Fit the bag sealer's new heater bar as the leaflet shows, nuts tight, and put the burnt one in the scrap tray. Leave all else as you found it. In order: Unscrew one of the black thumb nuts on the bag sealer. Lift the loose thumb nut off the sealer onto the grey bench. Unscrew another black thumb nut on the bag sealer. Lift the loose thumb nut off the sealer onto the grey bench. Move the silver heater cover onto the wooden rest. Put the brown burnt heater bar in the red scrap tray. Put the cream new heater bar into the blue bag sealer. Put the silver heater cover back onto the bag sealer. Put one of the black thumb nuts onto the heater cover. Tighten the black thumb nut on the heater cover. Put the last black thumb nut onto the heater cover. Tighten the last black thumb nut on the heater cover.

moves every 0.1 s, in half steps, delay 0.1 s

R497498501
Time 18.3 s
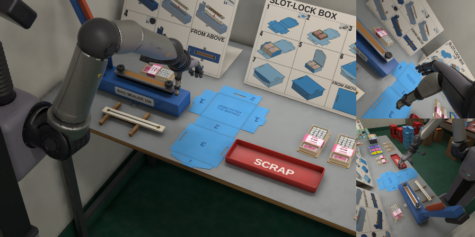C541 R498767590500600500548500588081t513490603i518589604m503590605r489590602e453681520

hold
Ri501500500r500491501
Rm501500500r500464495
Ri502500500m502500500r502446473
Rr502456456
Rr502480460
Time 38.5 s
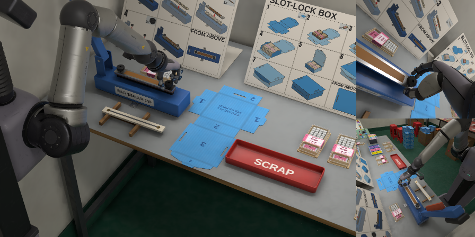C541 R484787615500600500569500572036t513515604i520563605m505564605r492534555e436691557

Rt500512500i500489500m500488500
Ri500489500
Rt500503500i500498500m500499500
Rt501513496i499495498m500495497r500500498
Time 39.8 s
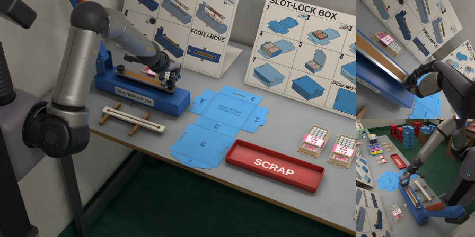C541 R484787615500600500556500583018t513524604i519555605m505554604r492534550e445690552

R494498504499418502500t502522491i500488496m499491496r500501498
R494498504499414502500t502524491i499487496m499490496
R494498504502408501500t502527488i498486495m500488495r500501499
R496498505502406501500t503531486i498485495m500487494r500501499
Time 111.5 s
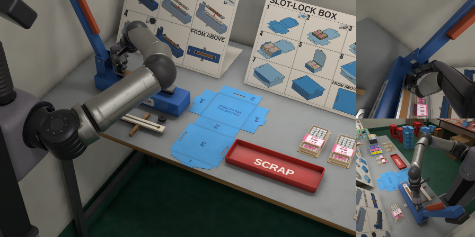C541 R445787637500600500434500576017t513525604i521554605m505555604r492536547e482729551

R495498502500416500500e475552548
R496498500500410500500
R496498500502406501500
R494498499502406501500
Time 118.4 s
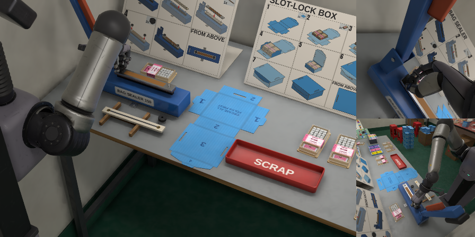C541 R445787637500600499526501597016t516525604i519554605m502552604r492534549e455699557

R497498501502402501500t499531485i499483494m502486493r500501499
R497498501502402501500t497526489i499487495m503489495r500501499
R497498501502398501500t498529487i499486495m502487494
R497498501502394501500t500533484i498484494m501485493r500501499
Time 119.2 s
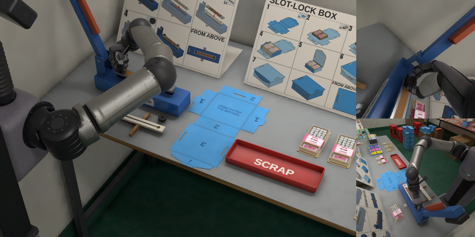C541 R445787637500600500421500561016t509524604i522552605m507555605r492536547e481731553

R497496501500392500500
R496496500500398500500
R496496500500404500500
R496496500500412500500i496484493m501482491
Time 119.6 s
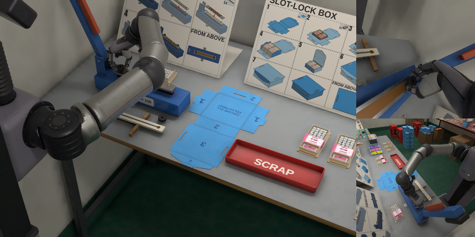C541 R445787636500600500400500505016t511525603i522553605m504555605r492536547e473739563

R496496500501420498500
R495496497499436497500
hold
R495496497499482497500
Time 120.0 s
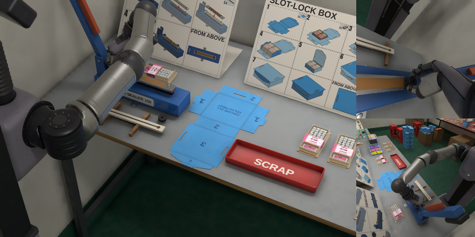C541 R445787637499600500408499461017t509525603i522552604m509555605r492536547e456742576

Rt508534483i496485494
hold
hold
Rt507527489i497489496m496486494
Rt502510498i499496499m498495499
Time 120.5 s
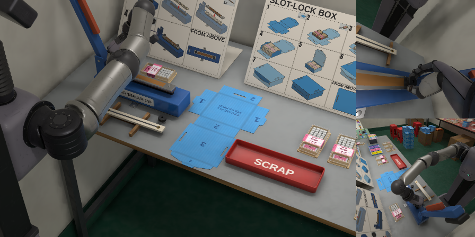C541 R445787637500600500409500459017t509524603i521552604m509555605r492536547e455742576

Rt500499500i500501500m501501500
Rt499498500i500502500m502502500
Rt499498499i500503500m502504500
Rt499498499i500504500m501504500
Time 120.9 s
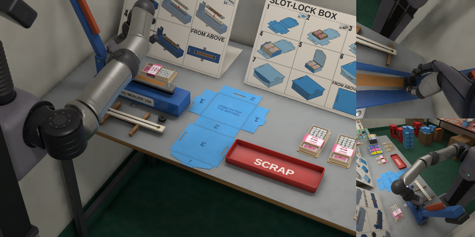C541 R445787636500600500409500459021t509521604i522554605m508557605r492536547e455742576

Rt502494500i500507500m499505500r500499504
Rt503495501i499506501m497503500r500497505
Rt503497501r500498506
Rr500499505
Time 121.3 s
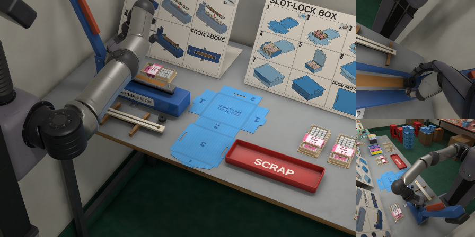C541 R445786637500600500409500459032t510516604i521560605m508562605r492535550e455742576

R498498499500504500500t501501500i499500500m499500500
R498498499500522500500r500500502
R498496499500544500500
R499496497500566500500r500500501
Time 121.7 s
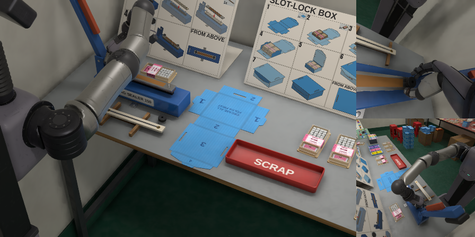C541 R445787637500600500408500462033t512516604i520562606m506562605r492534554e456741576

R499494497500578500500e591490435
R499494497500588500500
R498496499502596501500
R498496499502602501500
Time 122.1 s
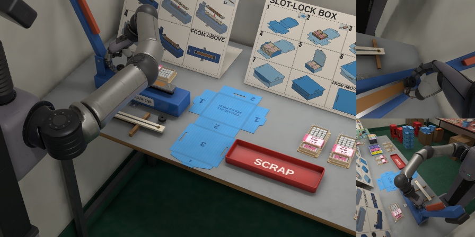C541 R445786637501600500400501501033t512516604i520562605m506562605r492534555e471739566

R498498499502606501500
R498498499501610503500
R497500501501612503500e521434448
R496500500501610503500
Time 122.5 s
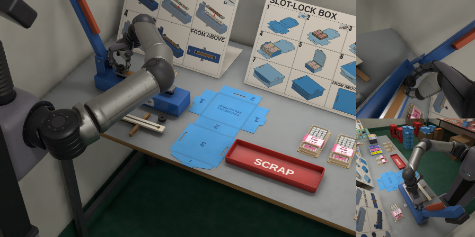C541 R445786637501600500418501558033t512516604i520562605m506562605r492534555e481733554

R494502499502608501500
R494502499502602501500
R494500499502600501500e386358525
R498500499502598501500
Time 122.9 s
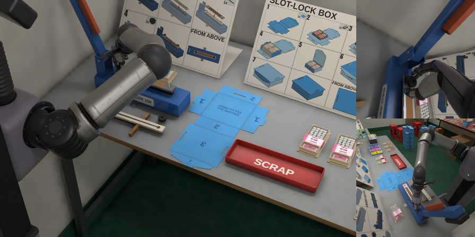C541 R445787637501600500467501594033t512516604i520562605m506562605r492534555e477716550

R500498500500600500500
R503496499500600500500
R502496501502596501500
R501498503503590499500
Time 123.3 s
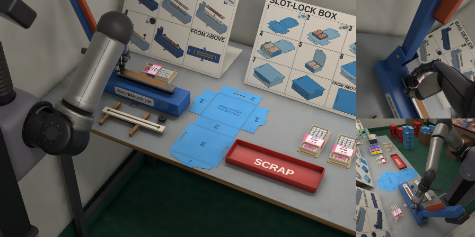C541 R444787637500600499522501598033t512516604i520562605m506562605r492534555e454698556

R499500502503580499500e435500529
R497500501500562500500
R496500498500538500500
hold
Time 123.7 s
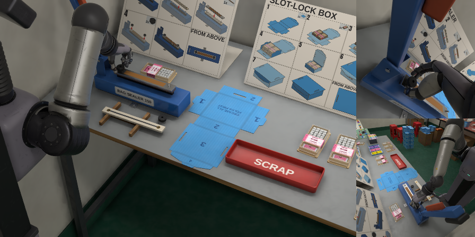C541 R445787637500600500566500575033t512516604i520562605m506562605r492534555e440696561

hold
hold
hold
Rt501508500i500491500m500491500
Rt501504500i500498500m500498500
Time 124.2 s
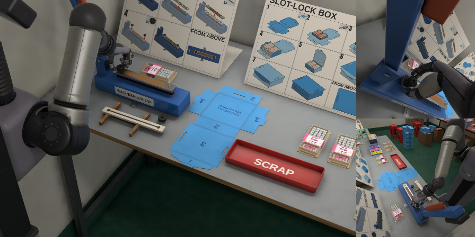C541 R445787637500600500570500572033t512516604i520562605m506562605r492534555e440696562

Rt502516496i499492498m499492497r500500498
Rt500504500i500494500m500499500r500500501
Rt500497500i500496500m499500500
Rt500510498i499495499m500494499r500501500
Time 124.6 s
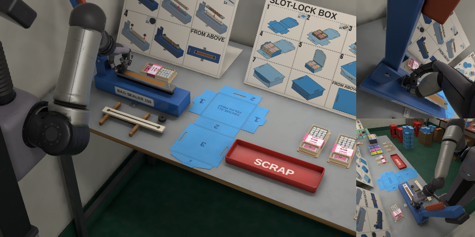C541 R444787637500600500569500572020t513523604i520556605m505557605r492534555e440696562

Rt502525490i498489495m499487494r500500497
Rt503528488i498488495m500487494
R498498499t502524490i499489496m500489495r500500498
Rt502526490i498487496m500487495r500500498
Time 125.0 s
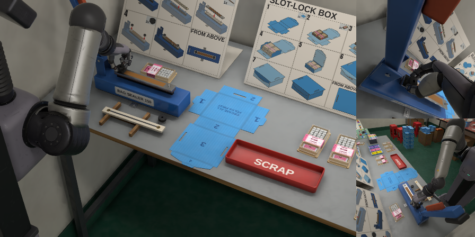C541 R444787637500600500569500572018t514525603i520555605m505556604r492534553e440696562

R500498500500488500500i498486496r500500498
R500498500500466500500t502527489r500500498
R500496500500444500500t503528488i498486495m500486494r500500498
R501496498500428500500t503529487r500500498
R501496498500416500500i498485494m499485494r500501498e581510470
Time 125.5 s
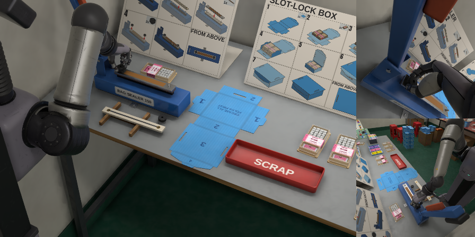C541 R444787637500600500558500581018t513525604i519554605m505555605r492534551e442696560

R501498498500408500500t503531485i498484494m499485493r500501498
R498498499500404500500t503534483i498482493m499483493r500501498e641564461
R497498501500402500500t502535482m499483492
R497496501502402501500m499483492r500501499
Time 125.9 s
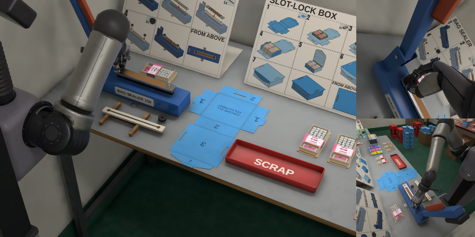C541 R444787637500600499512501599017t514525604i519554605m505555605r492535548e458699555

R499496502502400501500
R501496503502398501500
R501496503500392500500
R499496502500388500500
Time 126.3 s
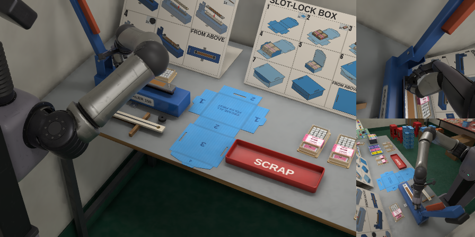C541 R444787637501600499457501590017t514524604i520553605m505554605r492536547e479719550

R497496501501386503500
R497496501501386503500
R497496501501390503500
R496494500502394501500e437540576
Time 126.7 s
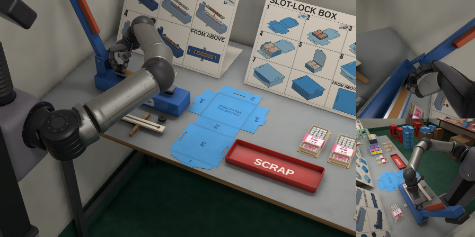C541 R445787636500600500412501548016t515525604i520553605m505555605r492536547e479734556

R496494500500402500500
R496494500500408500500
R496494500498416499500
R494494499498426499500
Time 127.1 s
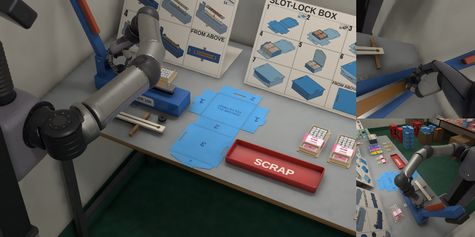C541 R445787636500600500400500492016t515525604i520554605m505555605r492536547e469740568

R494494499499450497500t500534482
R494494499501472498500
hold
hold
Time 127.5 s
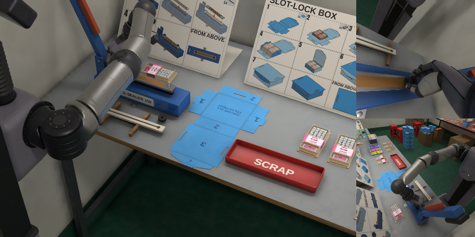C541 R445787636499600500408499460016t515525604i520553605m505555605r492536547e456742576

hold
hold
Rt499519493i499491497m500491496
Rt500501500i500499500m500499500
Rt500499500i500502500m500501500
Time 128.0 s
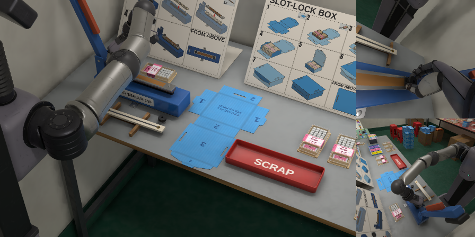C541 R445787636499600501409500459017t515525604i521554605m505555605r492536547e456742576

Rt500498500i499503500m500503500
Rt500498500i499503500m500504500
Rt499494500i500506500m500507500r500499502
Rt498494500i500505500m500504500r500499504
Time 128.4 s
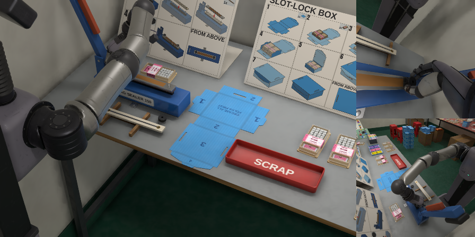C541 R445786637500600500409500459024t515521604i520557605m505558605r492536547e455742576

Rr500499504
Rt498499500r500499505
Ri500501500r500499504
R498500499500512500500r500499504
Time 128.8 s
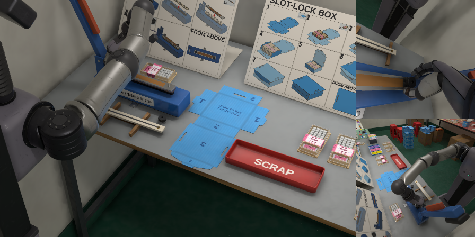C541 R445786637500600500409500459034t513516604i520561605m505562605r492534552e455742576

R498498499500532500500
R501498498500556500500
R501496498500572500500
R499494497500584500500e590488432
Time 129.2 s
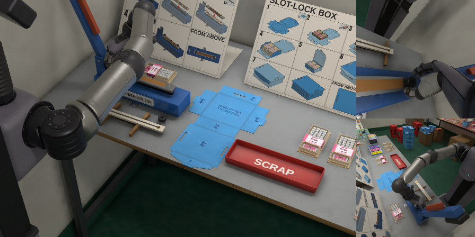C541 R445787637500600500404500472033t513516605i520562605m505562605r492534555e461741573

R498494499500592500500
R498494499502600501500
R498496499502604501500
R498498499501608503500
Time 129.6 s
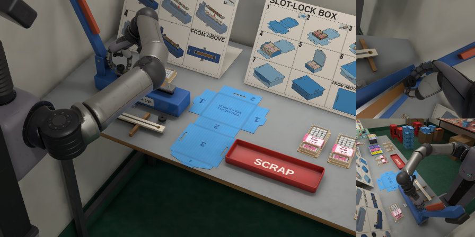C541 R445786637501600500403501522033t513516605i520562605m505562605r492534555e475738561

R496498498501612503500
R496498500501612503500e508420455
R494500499502610501500
R493500501502606501500e439372497
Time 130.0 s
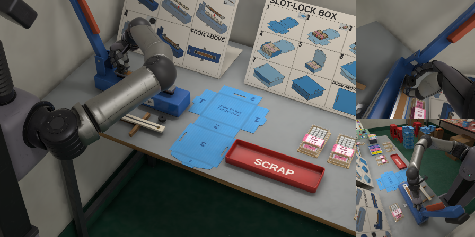C541 R445786637501600499441501580033t513516605i520562605m505562605r492534555e481724550

R493500501502602501500
R496500500502602501500
R500498500502602501500
R503498499500602500500
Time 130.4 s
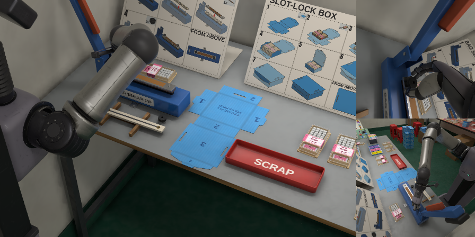C541 R444787637500600500495500600033t513516605i520562605m505562605r492534555e460701555

R504496500500598500500
R502498501502592501500e392480530
R502498501503584499500
R497498501503572499500
